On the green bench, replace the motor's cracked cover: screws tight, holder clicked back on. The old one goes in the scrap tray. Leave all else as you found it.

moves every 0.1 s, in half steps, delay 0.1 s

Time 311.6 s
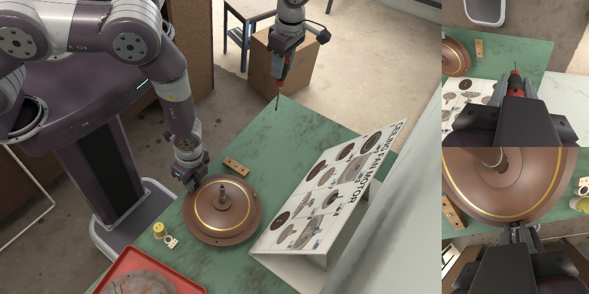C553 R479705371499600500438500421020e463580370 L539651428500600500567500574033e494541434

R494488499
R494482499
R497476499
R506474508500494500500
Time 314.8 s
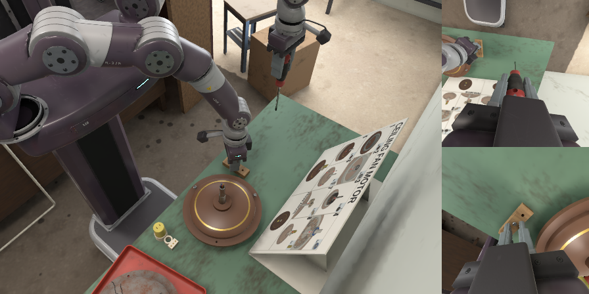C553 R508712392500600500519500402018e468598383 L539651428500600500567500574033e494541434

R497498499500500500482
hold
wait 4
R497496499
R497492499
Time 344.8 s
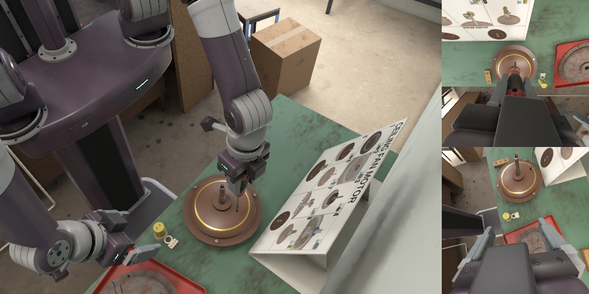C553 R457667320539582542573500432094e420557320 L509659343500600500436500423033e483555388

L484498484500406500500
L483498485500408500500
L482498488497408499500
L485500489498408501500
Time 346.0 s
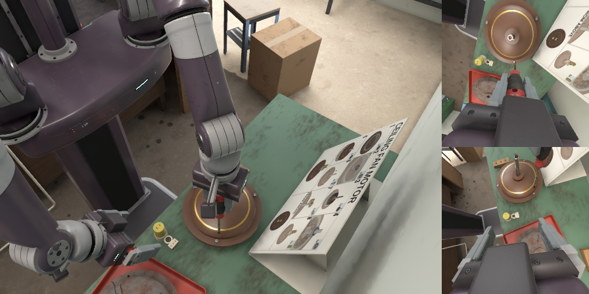C553 R457667320539582542573500432094e420557320 L497662333500600500596500472033e477559382

L488520496
L496518501
L499512503
hold
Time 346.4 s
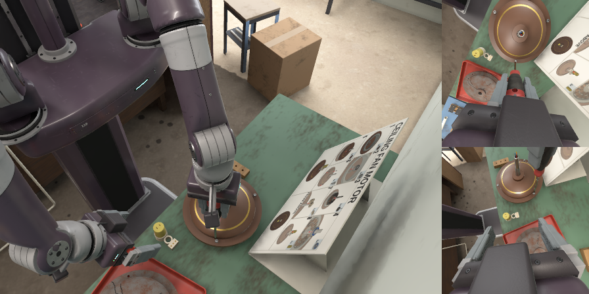C553 R457667320539582542573500432094e420557320 L496666332500600500598500479033e476561380

L499500503
hold
hold
L502500503500512500500
L504502502500524500500
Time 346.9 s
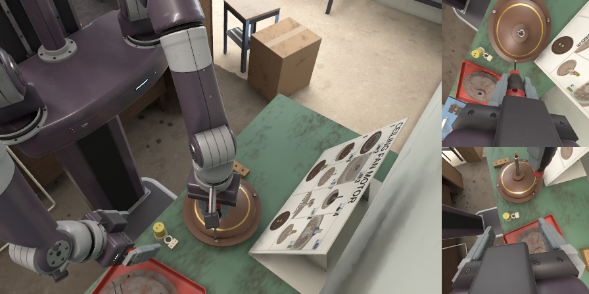C553 R457667320539582542573500432094e420557320 L496667332500600500597500476033e477562380

L503504501500518500500
L501506502
L499506503
L499504503500502500500
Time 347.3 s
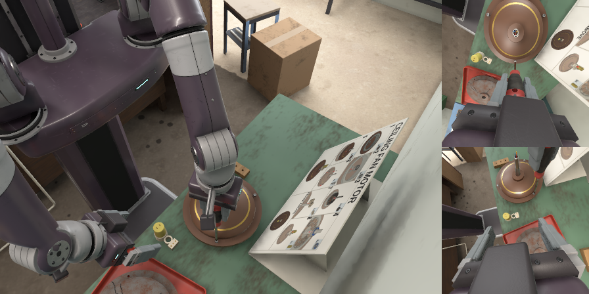C553 R457667320539582542573500432094e420557320 L496668332500600500595500468033e477563379

L502502503498516501500
L502500503498534501500
L501500502500556500500
L501500502499572498500
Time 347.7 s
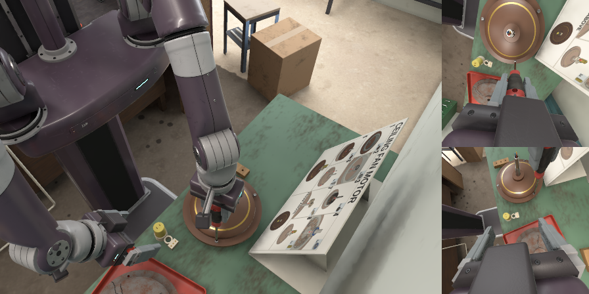C553 R457667320539582542573500432094e420557320 L497669332500600500584500446033e477563379

L503500501500578500500
L503500501500578500500
L502500499500578500500
L502500499500580500500
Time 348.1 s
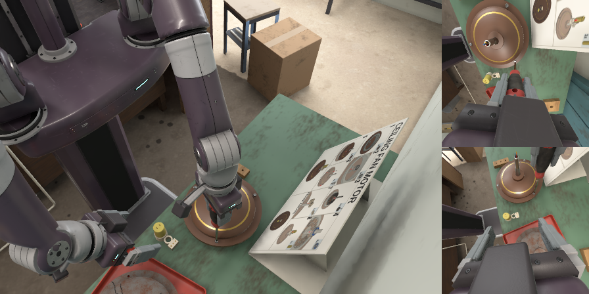C553 R457667320539582542573500432094e420557320 L498669331500600499541499409033e478564379

L502500499500580500500
L499500498500578500500
L499500498500578500500
L497500499500580500500
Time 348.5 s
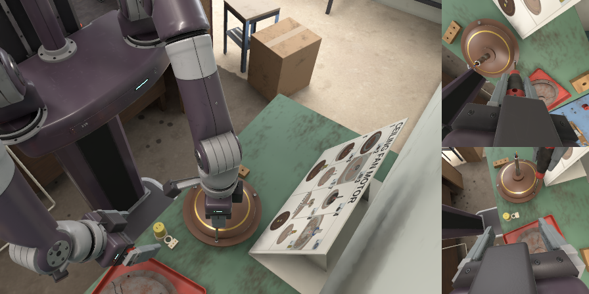C553 R457667320539582542573500432094e420557320 L498669330500600500484500401033e478565378

L497500499500580500500
L497500499500580500500
L496500501500580500500
L496500501500578500500
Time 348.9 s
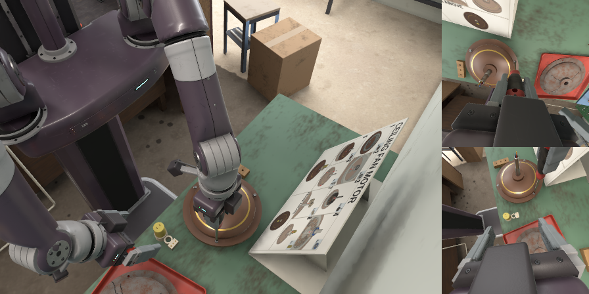C553 R457667320539582542573500432094e420557320 L497669330500600499431500427033e477565378

L496500501500578500500
L494500502500580500500
L494500502500580500500
L493500505500578500500
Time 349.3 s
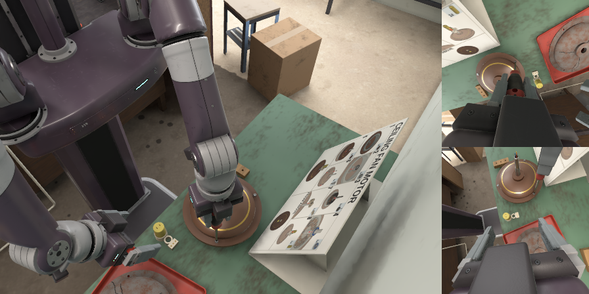C553 R457667320539582542573500432094e420557320 L496669329500600499403500478033e477565378

L495500506500578500500
L493500505502580499500
L495502503503580501500
L496502505503580501500
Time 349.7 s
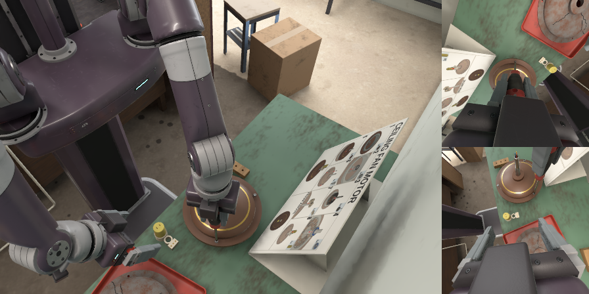C553 R457667320539582542573500432094e420557320 L495669329500600499406501535033e476565378

L494500509500578500500
L494500509500578500500
L494500509502580499500
L497500507503580501500
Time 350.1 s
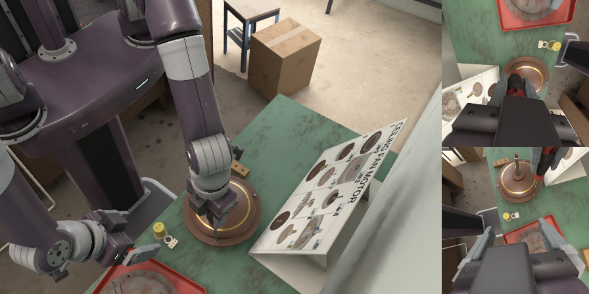C553 R457667320539582542573500432094e420557320 L494669330501600499442501581033e476564378

L497500507503580501500
L501500509501578502500
L500500510500578500500
L500500510500578500500
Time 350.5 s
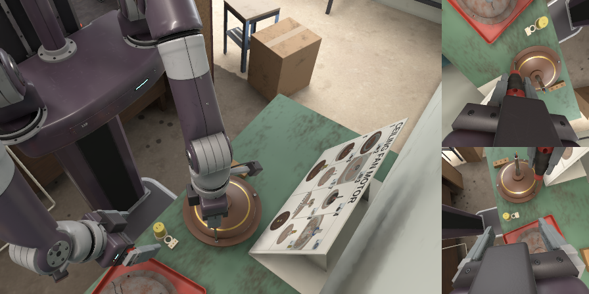C553 R457667320539582542573500432094e420557320 L494669331500600499496501600033e476563379

L500500507502580499500
L500500507502580499500
L502500506502580499500
L504500509500576500500
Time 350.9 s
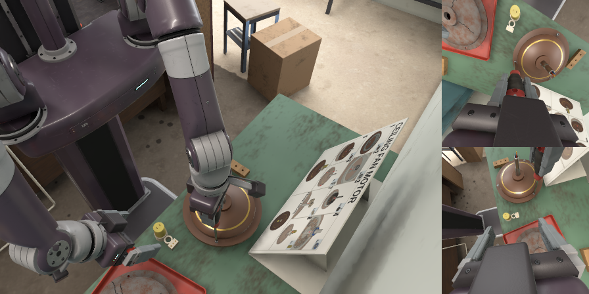C553 R457667320539582542573500432094e420557320 L494669332500600500553500585033e476563379

L503500508500562500500
L503500508500546500500
L501496504502524499500
L499494503502508499500
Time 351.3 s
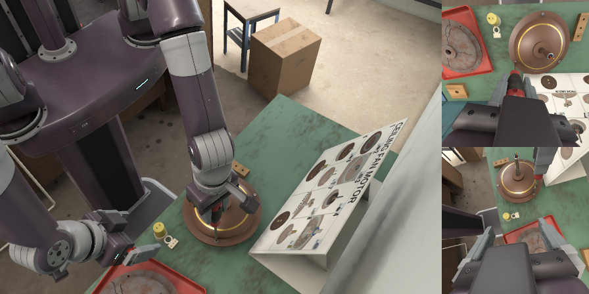C553 R457667320539582542573500432094e420557320 L495669332500600499579501562033e476563380

L499490503
L499488503
hold
L499496503
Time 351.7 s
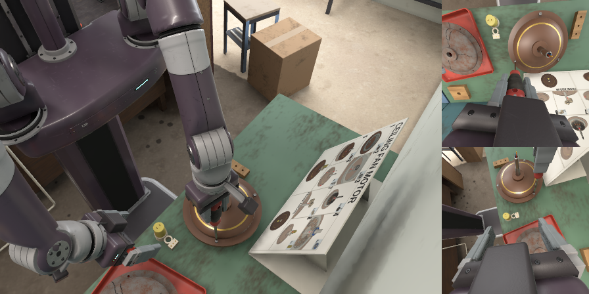C553 R457667320539582542573500432094e420557320 L495667332500600500579500561033e476562380

L499498503
hold
L499498503500498500500
L498496501500484500500
L498496501500466500500
L497498499500444500500
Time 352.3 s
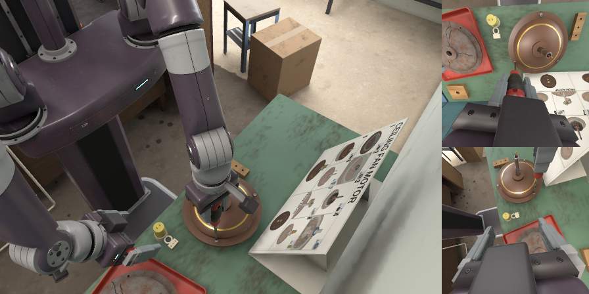C553 R457667320539582542573500432094e420557320 L495667332500600500574500567033e476562380

L498498501498430501500
L498498501498422501500
L497498499500422500500
L497498499500422500500
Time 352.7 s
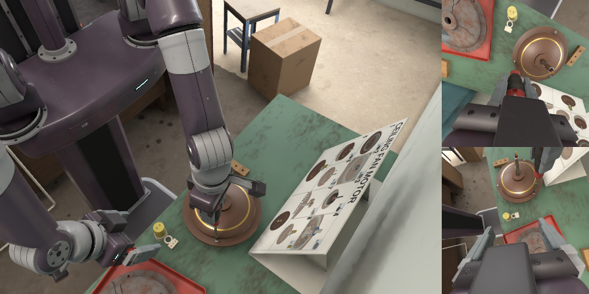C553 R457667320539582542573500432094e420557320 L494667332500600500530500595033e476562379

L499498498500422500500
L499498498500420500500
L501498497500420500500
L501496497500420500500
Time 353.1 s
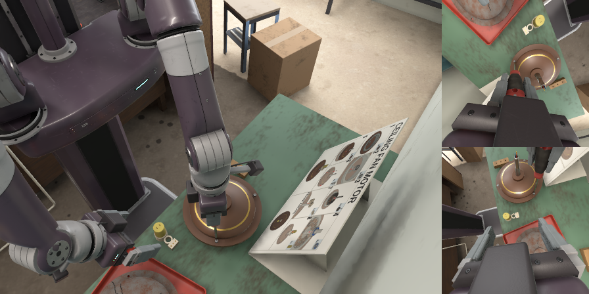C553 R457667320539582542573500432094e420557320 L494667331500600500473500596033e476563379

L502496499500422500500
L503498498500422500500
L503498498500420500500
L503498498500420500500
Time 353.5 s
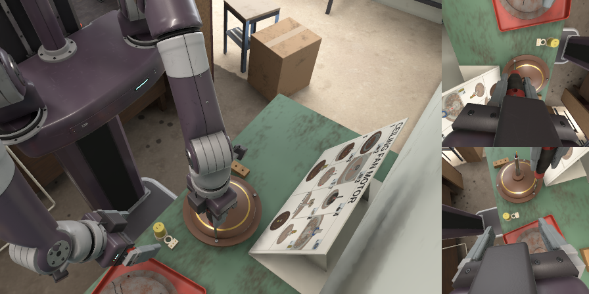C553 R457667320539582542573500432094e420557320 L495667330500600500424500565033e476564378

L506498501498422501500
L505498504498422501500
L504498502500420500500
L504498502500420500500
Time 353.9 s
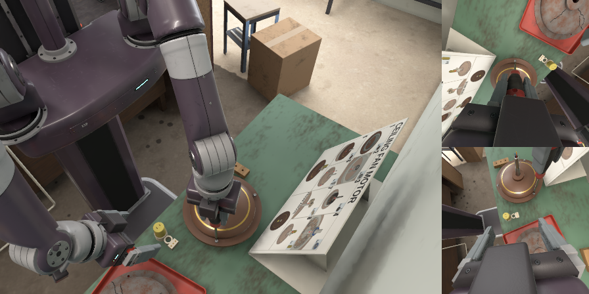C553 R457667320539582542573500432094e420557320 L496667329500600500401500512033e477564378

L504498502500420500500
L502498503500420500500
L505498504500422500500
L503498505500422500500
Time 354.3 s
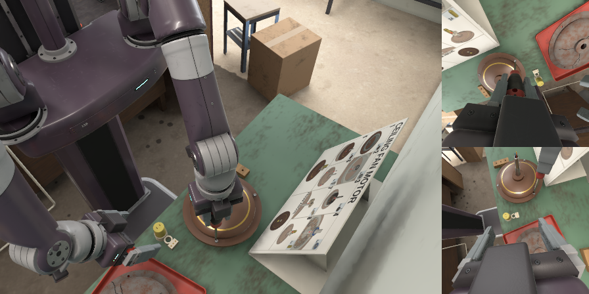C553 R457667320539582542573500432094e420557320 L496667329500600500411500454033e477564378

L503496505500420500500
L502498506500420500500
L502498506500422500500
L503498508500422500500
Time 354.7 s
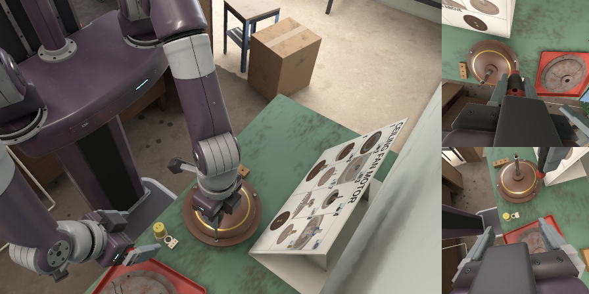C553 R457667320539582542573500432094e420557320 L497667330500600500451500413033e477564378

L498498508499420498500
L497498509499420498500
L501496509498420501500
L500498510498422501500
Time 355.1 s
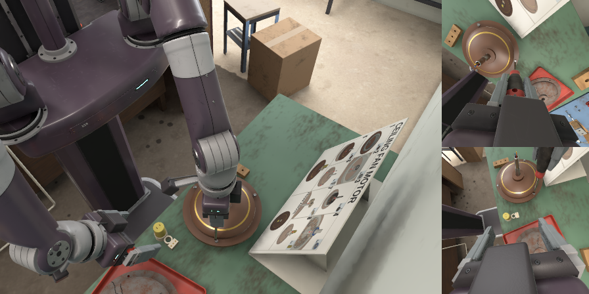C553 R457667320539582542573500432094e420557320 L497667331500600500508500400033e477563379

L498498508500424500500
L497498507500438500500
L498498504500454500500
L499502503500476500500
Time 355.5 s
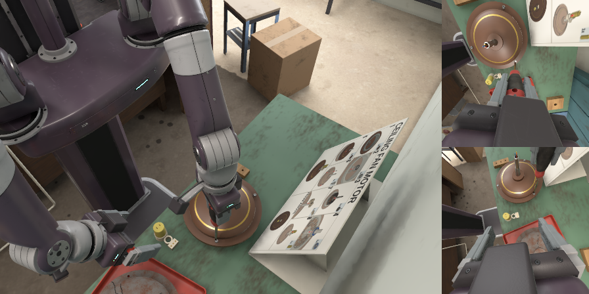C553 R457667320539582542573500432094e420557320 L497667332500600500555500417033e477563380

L500504500500492500500
L500506500
L500506500500502500500
L501504504498516501500
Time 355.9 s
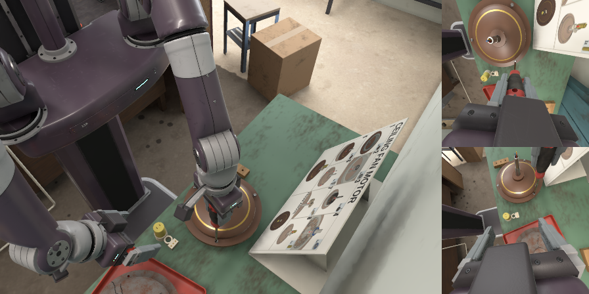C553 R457667320539582542573500432094e420557320 L497668331500600500561500421033e477564379

L501500502498534501500
L499500498500556500500
L501500497500572500500
L500500500498578501500
